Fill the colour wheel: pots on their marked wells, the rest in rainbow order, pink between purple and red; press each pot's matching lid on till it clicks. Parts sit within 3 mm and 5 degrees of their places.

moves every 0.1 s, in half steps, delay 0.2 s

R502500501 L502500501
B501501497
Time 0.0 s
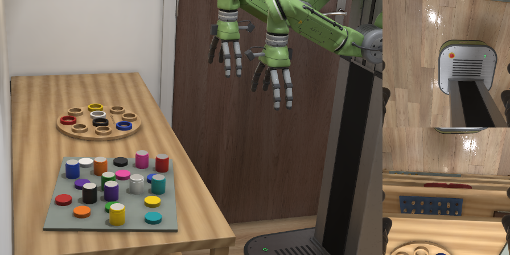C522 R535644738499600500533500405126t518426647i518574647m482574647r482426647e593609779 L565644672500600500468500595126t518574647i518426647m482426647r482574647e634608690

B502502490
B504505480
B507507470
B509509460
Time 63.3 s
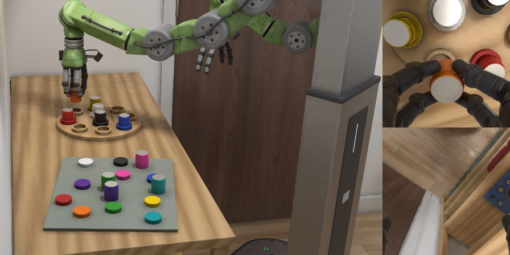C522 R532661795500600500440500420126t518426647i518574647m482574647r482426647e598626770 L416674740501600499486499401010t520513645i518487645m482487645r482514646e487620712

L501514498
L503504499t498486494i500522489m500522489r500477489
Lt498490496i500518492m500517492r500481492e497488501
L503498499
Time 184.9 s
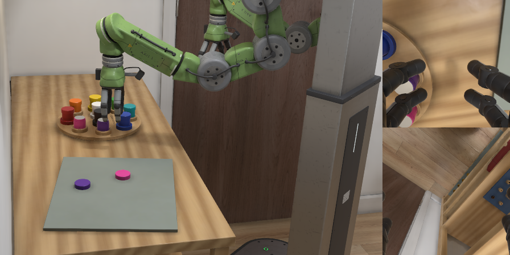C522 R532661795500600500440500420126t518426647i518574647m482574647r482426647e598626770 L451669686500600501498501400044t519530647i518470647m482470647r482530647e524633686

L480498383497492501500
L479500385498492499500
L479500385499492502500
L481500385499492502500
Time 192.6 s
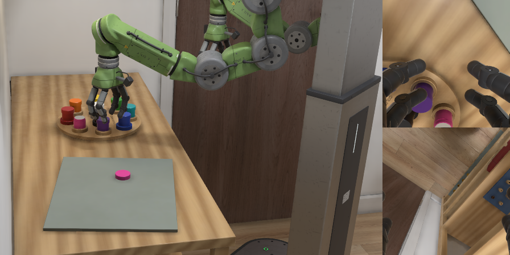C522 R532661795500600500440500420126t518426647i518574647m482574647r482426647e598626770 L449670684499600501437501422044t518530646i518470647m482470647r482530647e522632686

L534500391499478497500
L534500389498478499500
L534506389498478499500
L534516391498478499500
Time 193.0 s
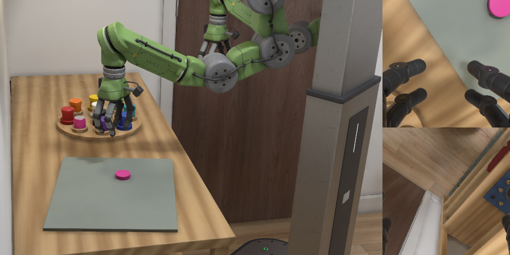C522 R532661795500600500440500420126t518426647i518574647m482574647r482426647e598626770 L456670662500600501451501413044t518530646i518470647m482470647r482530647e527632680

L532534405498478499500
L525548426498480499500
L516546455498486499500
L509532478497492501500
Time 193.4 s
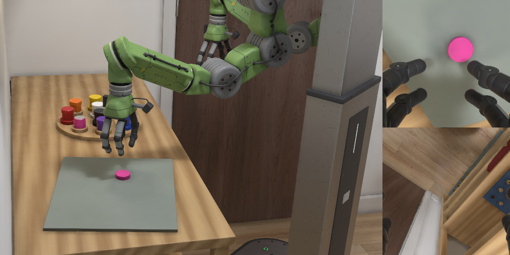C522 R532661795500600500440500420126t518426647i518574647m482574647r482426647e598626770 L462674642500600501463501407044t518530646i518470647m482470647r482530647e528634674

L506516494
Le507472504
L502498501
hold
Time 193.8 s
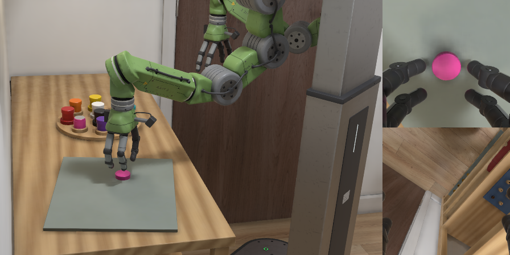C522 R532661795500600500440500420126t518426647i518574647m482574647r482426647e598626770 L464681636500600501470500405044t518530646i518470647m482470647r482530647e529638673

L502502501
L502518501
L503532499t500498500i500502500m500502500r500498500
L504538499t500496499i500506498m500506499r500494499
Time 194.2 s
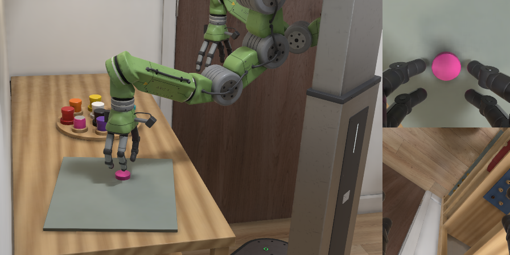C522 R532661795500600500440500420126t518426647i518574647m482574647r482426647e598626770 L464682636500600500470500405044t518530646i518470647m482470647r482530647e529638673

L504536499t500498500i500503500m500502500r500498500
L504526499t500494500i500507500m500506500r500494500
L504514499t500490501i500510501m500510501r500490501
Lt500489500i500512500m500511500r500489500
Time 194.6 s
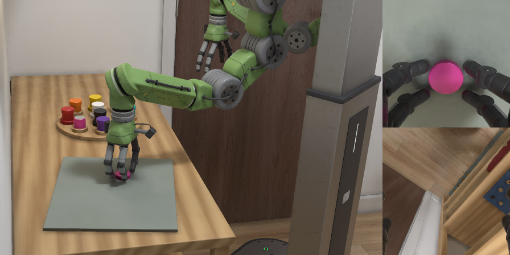C522 R532661795500600500440500420126t518426647i518574647m482574647r482426647e598626770 L464690635500600500470500405037t518527646i518474646m482473646r482527646e530642673

L504506501t500497499i500505499m500504499r500496499
Lt500489496i500516494m500517494r500484494
Lt500481491i500527487m500528487r500473487
L503500499t500477489i500532484m500532484r500469484
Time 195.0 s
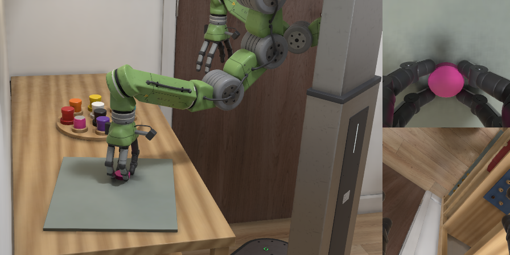C522 R532661795500600500440500420126t518426647i518574647m482574647r482426647e598626770 L464690636500600500470500405023t518519647i518481646m482480646r482520646e530642673

L501482504t500479490i500530485
L496456511m500529485
L484432531500498500500r500471486
L471424554t499481491
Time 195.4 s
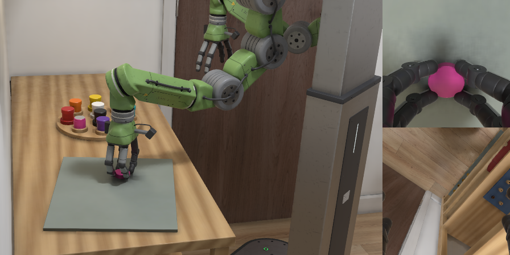C522 R532661795500600500440500420126t518426647i518574647m482574647r482426647e598626770 L464688636500600500470500405017t519516645i518483645m482483645r482517645e530642674

L462442574500496500500
Re500502500 L457464583e478474518
L455482584e473482519
L455490584502498501500e469490518
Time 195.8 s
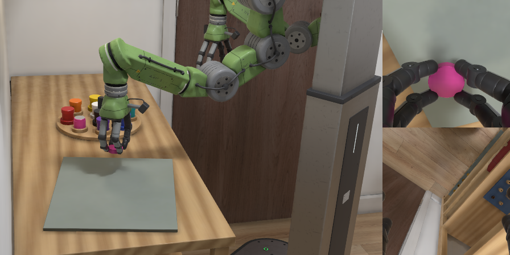C522 R532661795500600500440500420126t518426647i518574647m482574647r482426647e598626770 L457675648500600500472499404017t520516645i518483645m482484645r482517645e526636675

L454498586502496501500e467500519
L454496586e466498521
L454498586502498501500
L455498584502498501500
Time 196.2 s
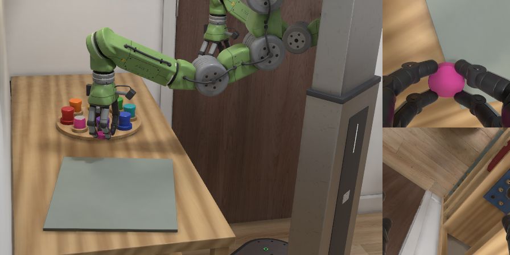C522 R532661795500600501440500420126t518426647i518574647m482574647r482426647e598626770 L447674666500600500474500403017t520516645i518483645m482484645r482517645e521634680

L455498584501498503500
L455498584501498503500
L455498584501496503500
L455500584
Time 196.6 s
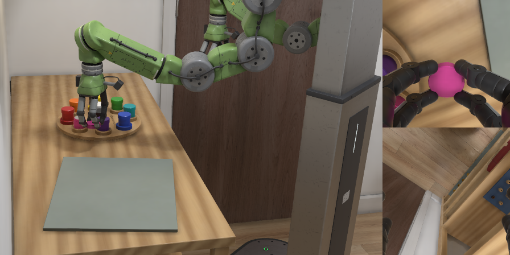C522 R532661795500600500440500420126t518426647i518574647m482574647r482426647e598626770 L437674684500600500475500403016t520516645i518483645m482484645r482517645e512633685

L458500581
L463500572501498503500
L473504554
L483512535502498501500
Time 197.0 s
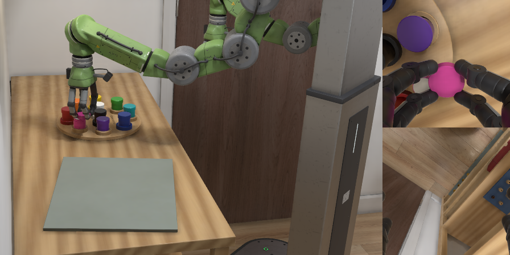C522 R532661795500600500440500420126t518426647i518574647m482574647r482426647e598626770 L427674701500600500477500403016t520516645i518483645m482484645r482517645e503631692

L491514514t498481491i501530485m501529485r501471486
L499510504i501530485m501529485r501471486
L502506501499500502500i501530485m501529485r501471486
Li501529485m501528485r501471486
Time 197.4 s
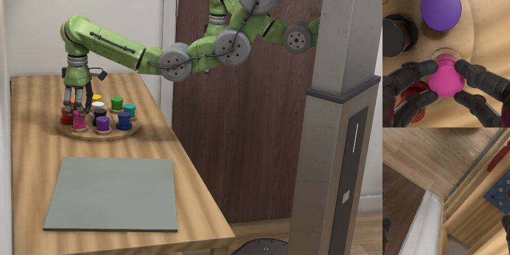C522 R532661795500600500440500420126t518426647i518574647m482574647r482426647e598626770 L423677708501600500478501402016t520516645i518484645m482484645r482517645e498630695

Li501529485m501528485r501471486
Li502529485m502529485r502471486
Li502530485m502529485r502471486
Li502529485m502529485r502471486
L504500501i502529485m502529485r502471486
L504508501i502529485m502529485r502471486
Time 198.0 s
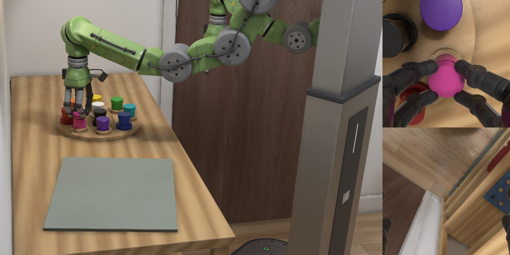C522 R532661795500600500440500420126t518426647i518574647m482574647r482426647e598626770 L423678708500600500478500402016t519516645i518484645m482484645r482517645e499631695

L504518501i502529485m502529485r502471486
L502520501i502529485m502529485r502471486
L502520501i502529485m502529485r502471486
L504518499i502529485m502528485r502471485
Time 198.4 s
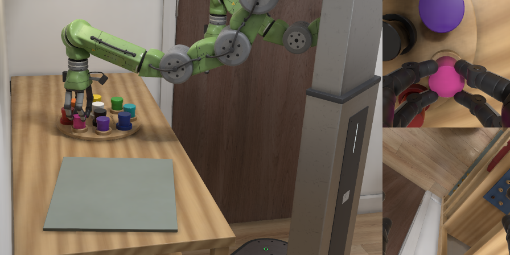C522 R532661795500600500440500420126t518426647i518574647m482574647r482426647e598626770 L424680708500600500478500402016t519516645i518484645m482484645r482517645e499631695

Li502529485m502528485r502471486
Li502529485m502528485r502471486
Li502529485m502528485r502471485
Lt499485494i500523490m500522490r500477490
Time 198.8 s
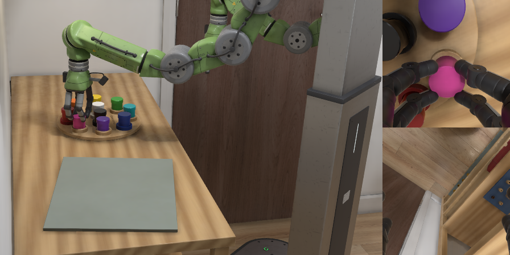C522 R532661795499600500440500420126t518426647i518574647m482574647r482426647e598626770 L423680708499600500478500402016t519516645i518484645m482484645r482517645e499632695

L504508499t500495498i500508497m500508497r500492497
L504502499t500501500i500499500m500499500r500501500
L504498499t500501500r500501500
L504498499t499502500i500498500m500498500r500501500
L504498499t499502500i500498500m500498500r500502500
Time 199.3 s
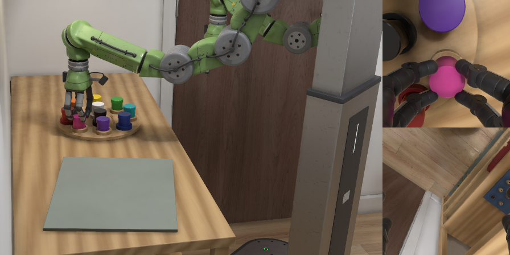C522 R532661795500600500440500420126t518426647i518574647m482574647r482426647e598627770 L423680708500600500478500402018t520517645i518483645m482483645r482518645e499632696

L504494499t499506500i500494500m500493500r500506500
L504476501t499511501i500489501m500488501r500511501
L504452501t499511501i500490501m500489501r500510501
L515428507t500506501i500494501m500494501r500506501
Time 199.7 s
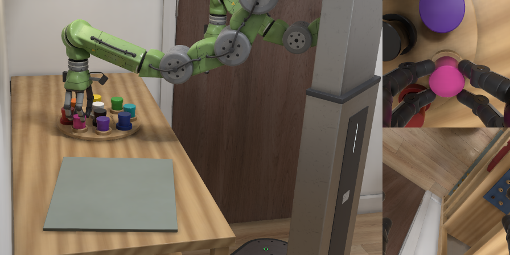C522 R532661795500600500440500420126t518426647i518574647m482574647r482426647e598626770 L424680708500600500478500402025t519521646i518480645m482480645r482521645e499632695

L528412511t500502500i500497500m500497500
L546408521t500506500i500493500m500493500r500506500
L563416528t500512500i500488500m500488500r500512500
L572436533t500513500i500487500m500487500r500513500
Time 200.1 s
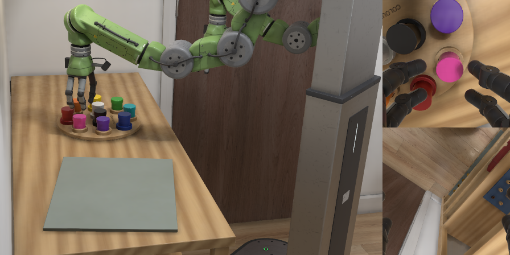C522 R531661795500600500440500420126t518426647i518574647m482574647r482426647e598626770 L426667710499600500478500402044t519530647i518471646m482470646r482530647e500627696

L576458532
L577480534i500495500
L577492534
L568500530
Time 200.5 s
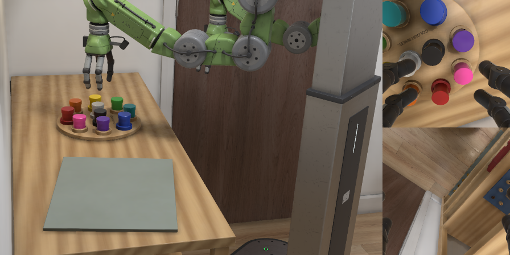C522 R532661795500600500440500420126t518426647i518574647m482574647r482426647e598626770 L440653716499600500478500402069t519543647i518458646m482458647r482542647e511619697

L554502521e545490497
L534502513
L517500505
hold
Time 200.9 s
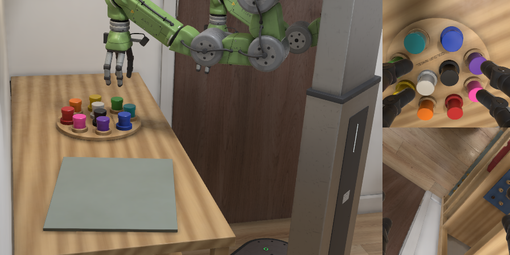C522 R532661795500600500440500420126t518426647i518574647m482574647r482426647e598626770 L454652722499600500478500402072t519544646i518456646m482456646r482544647e522618697

hold
hold
hold
hold
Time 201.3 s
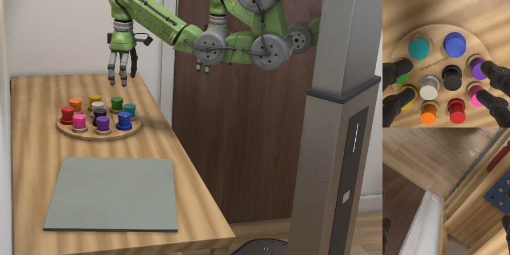C522 R532661795500600500440500420126t518426647i518574647m482574647r482426647e598626770 L455652722500600500478500402072t519544646i518456646m482456646r482544647e524617697

hold
hold
L502498501
hold
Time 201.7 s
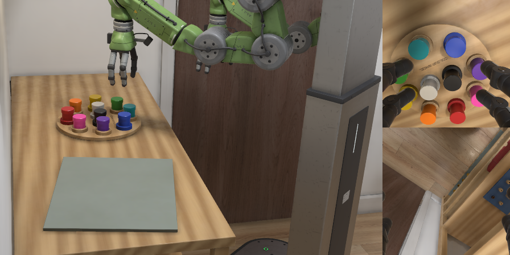C522 R532661795500600500440500420126t518426647i518574647m482574647r482426647e598626770 L455652722500600500478500402072t519544646i518456646m482456646r482544647e524617697

hold
hold
hold
hold
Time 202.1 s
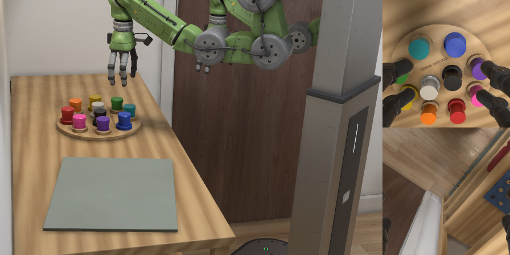C522 R532661795500600500440500420126t518426647i518574647m482574647r482426647e598626770 L455652722500600500478500402072t519544646i518456646m482456646r482544647e524617697

done
